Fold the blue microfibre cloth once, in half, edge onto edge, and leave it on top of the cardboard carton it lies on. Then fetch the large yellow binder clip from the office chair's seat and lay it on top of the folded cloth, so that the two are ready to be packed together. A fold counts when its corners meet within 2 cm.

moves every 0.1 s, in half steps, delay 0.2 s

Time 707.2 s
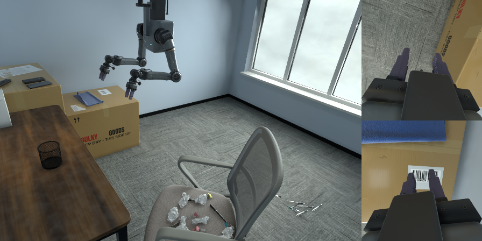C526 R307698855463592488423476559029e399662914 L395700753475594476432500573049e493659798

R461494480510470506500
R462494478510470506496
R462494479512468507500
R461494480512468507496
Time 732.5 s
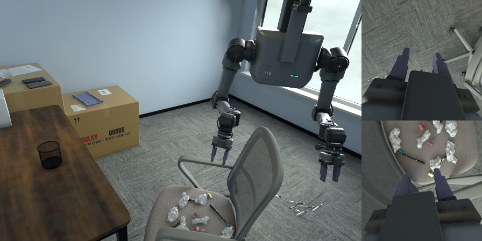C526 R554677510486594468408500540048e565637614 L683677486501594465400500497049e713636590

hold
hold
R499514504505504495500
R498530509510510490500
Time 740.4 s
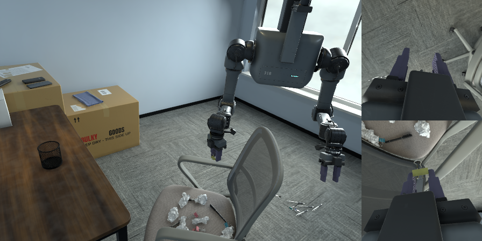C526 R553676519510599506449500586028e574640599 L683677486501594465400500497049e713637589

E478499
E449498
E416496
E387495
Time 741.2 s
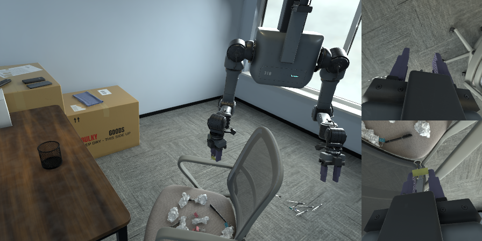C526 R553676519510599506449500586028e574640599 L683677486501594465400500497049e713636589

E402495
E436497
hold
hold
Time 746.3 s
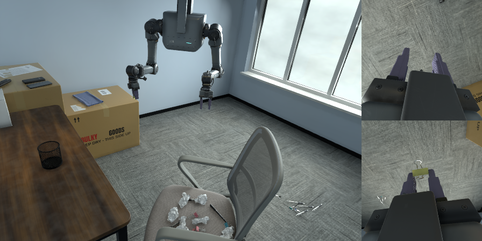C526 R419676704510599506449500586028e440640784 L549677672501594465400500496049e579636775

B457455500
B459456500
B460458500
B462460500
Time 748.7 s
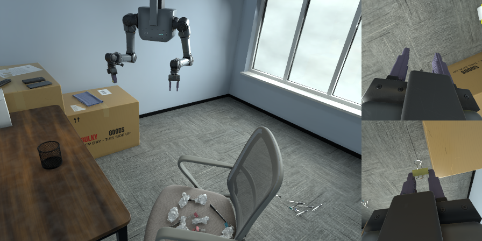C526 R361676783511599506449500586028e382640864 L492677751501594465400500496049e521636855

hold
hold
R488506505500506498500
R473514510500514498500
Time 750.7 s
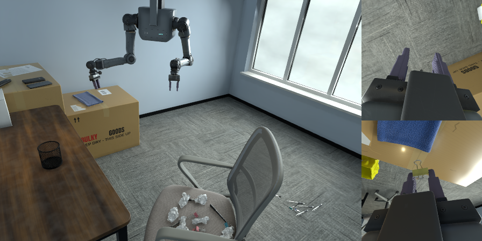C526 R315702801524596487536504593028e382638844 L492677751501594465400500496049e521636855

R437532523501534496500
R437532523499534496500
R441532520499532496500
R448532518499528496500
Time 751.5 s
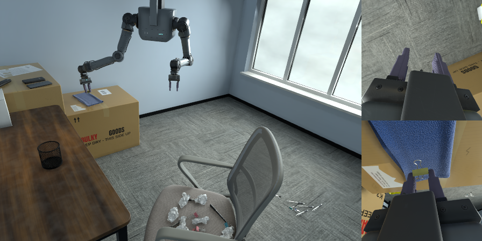C526 R289717810522594474576500565028e358631832 L491677751501594465400500496049e521637855

R500548498
R502538499
R500528498
R498520500
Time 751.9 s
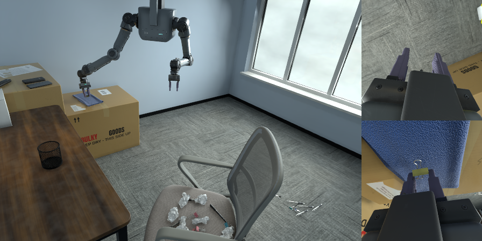C526 R286728810521594473580500560028e349628832 L491677751501594465400500496049e521637855

R498510500
hold
hold
R502500500500500500518
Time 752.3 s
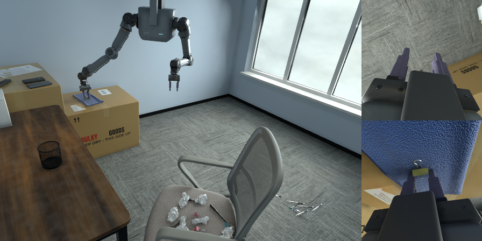C526 R286733810521594473580500560028e345626834 L491677751501594465400500496049e521636855

hold
hold
hold
R500498500
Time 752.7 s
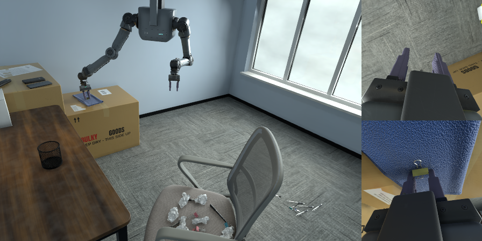C526 R287733810521594473580500560034e345626834 L491677751501594465400500496049e521636855

R498482501
R498462501
R500450502
R503446503
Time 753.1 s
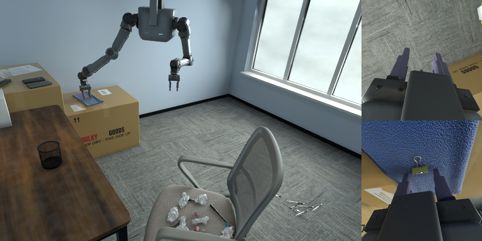C526 R286731811521594473580500560046e346627833 L491677751501594465400500496049e521636855

R512448503501496502500
R522450503503490505500
R542458506506484508500
R558464508508478510500
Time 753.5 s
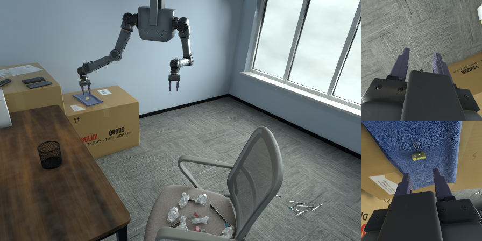C526 R287720811520594473579501561046e356630831 L491677751501594465400500496049e521636855

R570466507509472513500
R576462509511470515500
R580460510511470515500
R581462508511470515500
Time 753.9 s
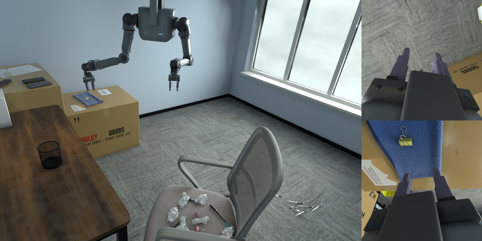C526 R298710812515597482568503573046e374636838 L492677751501594465400500496049e521636855

R579462507511470515500
R577462507511468513500
R574462508511470513500
R568464509511472513500
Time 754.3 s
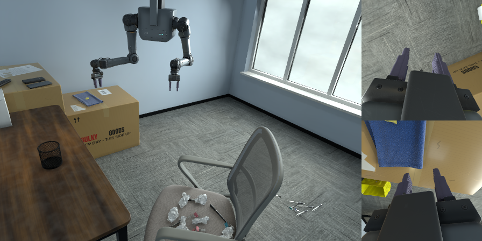C526 R316701814506600492549504587046e390640858 L492677751501594465400500496049e521637855

R556474508508478510500
R538484505504486507500
R518492500
R506498500500498500500
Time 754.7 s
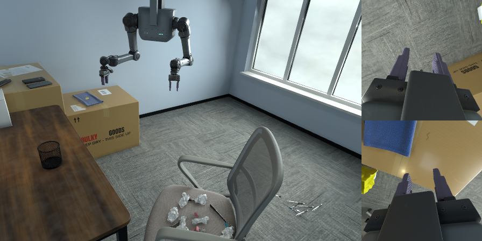C526 R331694815496600501530500595046e388637882 L492677752501594466400500496049e521637855

hold
hold
R503498495500494500500
R510494486500486502500
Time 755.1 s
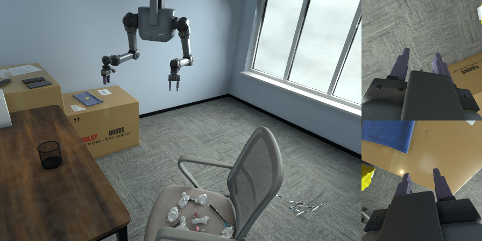C526 R333693815495600501527500596046e386636885 L491677751501594465400500496049e521637855

R516490477497476505500
R519488472497470505500
R524488469497468505500
R523488466496466507500
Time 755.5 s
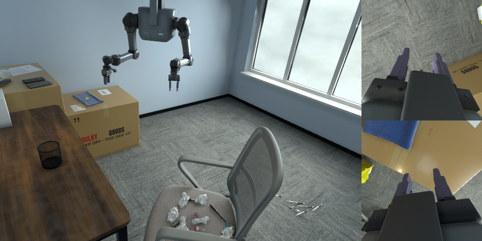C526 R335691812493600499517502599046e385636886 L491677751501594465400500496049e521636855

R522488468496466507500
R524488469496466507500
R525486467496466507500
R525486465497466505500
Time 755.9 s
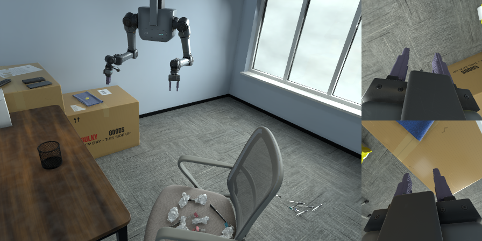C526 R340689805488599495491504599046e382635889 L491677751501594465400500496049e521636855

R525488465497466505500
R525488465496466507500
R523486466496466507500
R525486467496466507500
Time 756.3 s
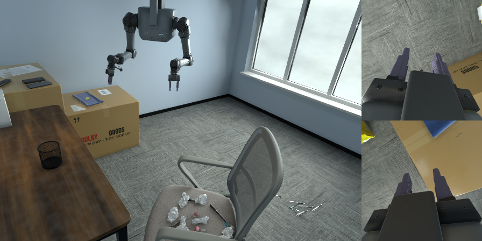C526 R346686798485598489464505593046e378635889 L491677751501594465400500496049e521636855

R525486467496466507500
R525488467497466505500
R525488467497466505500
R527486466496466507500
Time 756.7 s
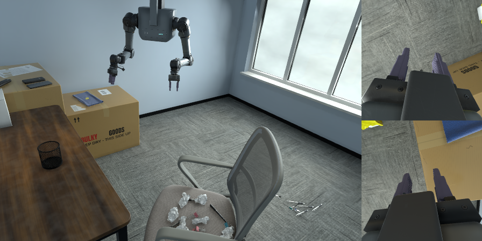C526 R351683790483597482441505580046e373635888 L491677751501594465400500496049e521636855

R525486467496466507500
R525488467497466505500
R527488467497468505500
R526488471497470505500
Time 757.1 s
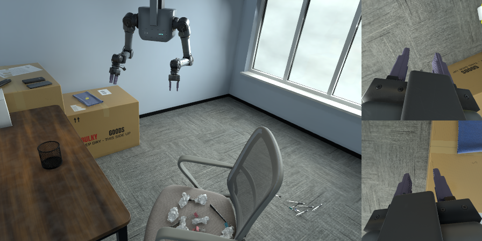C526 R357680783484595475421503562046e372636885 L491677751501594465400500496049e521636855

R517490480497476505500
R512494486497484503500
R504498493
R501500496
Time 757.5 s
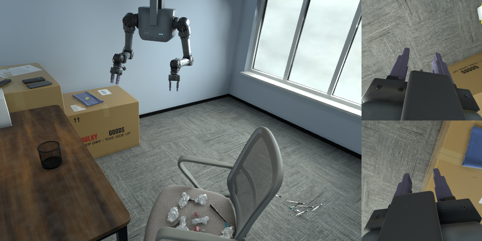C526 R362677776486594469410500543046e372636883 L492677751501594465400500496049e521636855

hold
hold
hold
hold
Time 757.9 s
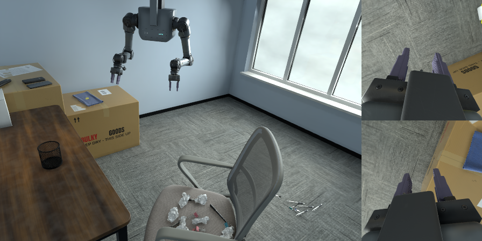C526 R362677775486594468408500540046e373637882 L492677751501594465400500496049e521636855

hold
hold
hold
hold
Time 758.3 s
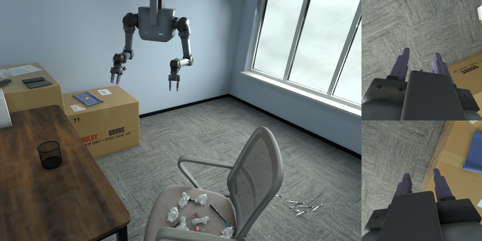C526 R362677775486594468408500540046e373637882 L492677751501594465400500496049e521636855

hold
hold
hold
hold
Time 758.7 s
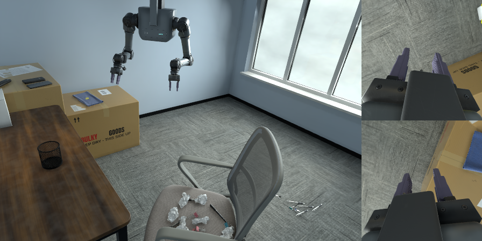C526 R362677775486594468408500540046e373637882 L492677751501594465400500496049e521636855

done
